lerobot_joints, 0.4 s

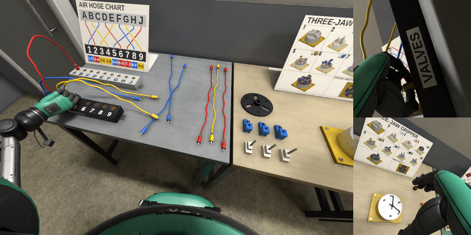R joints 71 124 -26 114 -78 88 -148, 295 -503 421, 1 0 -100, 86 -51 1, 96, tips 15 -12 123, 21 106 124, 4 106 125, -13 107 122, -28 104 102. L joints -4 24 37 94 96 -51 -142, 499 503 52, 88 34 -32, -40 90 -14, 0, tips 14 -36 104, 18 -59 108, 6 -45 62, -10 -43 56, -22 -42 50. Torso joints 251. Base. Head 5 48. Camera 126 3 473, 57 6 -82, 8 -100 -1
{"right_j1.pos": 70.5, "right_j2.pos": 123.8, "right_j3.pos": -26.0, "right_j4.pos": 113.6, "right_j5.pos": -77.8, "right_j6.pos": 88.4, "right_j7.pos": -147.7, "right_grip.pos": 100, "right_thumb_x.pos": 15.0, "right_thumb_y.pos": -12.1, "right_thumb_z.pos": 123.1, "right_index_x.pos": 21.1, "right_index_y.pos": 105.7, "right_index_z.pos": 124.2, "right_middle_x.pos": 4.0, "right_middle_y.pos": 106.3, "right_middle_z.pos": 125.3, "right_ring_x.pos": -12.5, "right_ring_y.pos": 106.7, "right_ring_z.pos": 121.6, "right_little_x.pos": -28.1, "right_little_y.pos": 104.4, "right_little_z.pos": 102.2, "left_j1.pos": -4.4, "left_j2.pos": 23.7, "left_j3.pos": 36.8, "left_j4.pos": 94.4, "left_j5.pos": 95.7, "left_j6.pos": -50.6, "left_j7.pos": -142.1, "left_grip.pos": 0, "left_thumb_x.pos": 14.2, "left_thumb_y.pos": -36.5, "left_thumb_z.pos": 104.3, "left_index_x.pos": 18.2, "left_index_y.pos": -58.5, "left_index_z.pos": 108.2, "left_middle_x.pos": 6.5, "left_middle_y.pos": -44.9, "left_middle_z.pos": 62.3, "left_ring_x.pos": -10.5, "left_ring_y.pos": -43.4, "left_ring_z.pos": 55.5, "left_little_x.pos": -22.3, "left_little_y.pos": -41.6, "left_little_z.pos": 50.5, "t1.pos": 250.8, "forward.pos": 0.0, "left.pos": 0.0, "turn_left.pos": 0.0, "pan.pos": 4.8, "tilt.pos": 48.2}

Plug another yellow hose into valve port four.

{"right_j1.pos": 69.9, "right_j2.pos": 123.6, "right_j3.pos": -25.1, "right_j4.pos": 113.7, "right_j5.pos": -77.8, "right_j6.pos": 88.7, "right_j7.pos": -147.2, "right_grip.pos": 100, "right_thumb_x.pos": 14.9, "right_thumb_y.pos": -12.0, "right_thumb_z.pos": 123.1, "right_index_x.pos": 21.1, "right_index_y.pos": 105.6, "right_index_z.pos": 124.3, "right_middle_x.pos": 3.9, "right_middle_y.pos": 106.3, "right_middle_z.pos": 125.3, "right_ring_x.pos": -12.6, "right_ring_y.pos": 106.7, "right_ring_z.pos": 121.6, "right_little_x.pos": -28.2, "right_little_y.pos": 104.3, "right_little_z.pos": 102.2, "left_j1.pos": -4.0, "left_j2.pos": 23.5, "left_j3.pos": 36.9, "left_j4.pos": 92.7, "left_j5.pos": 96.1, "left_j6.pos": -51.0, "left_j7.pos": -143.7, "left_grip.pos": 0, "left_thumb_x.pos": 20.4, "left_thumb_y.pos": -57.0, "left_thumb_z.pos": 92.2, "left_index_x.pos": 23.5, "left_index_y.pos": -36.0, "left_index_z.pos": 92.3, "left_middle_x.pos": 6.5, "left_middle_y.pos": -44.9, "left_middle_z.pos": 62.2, "left_ring_x.pos": -10.2, "left_ring_y.pos": -42.7, "left_ring_z.pos": 55.6, "left_little_x.pos": -22.0, "left_little_y.pos": -41.6, "left_little_z.pos": 50.4, "t1.pos": 250.3, "forward.pos": 0.0, "left.pos": -0.1, "turn_left.pos": 0.0, "pan.pos": 4.8, "tilt.pos": 48.1}
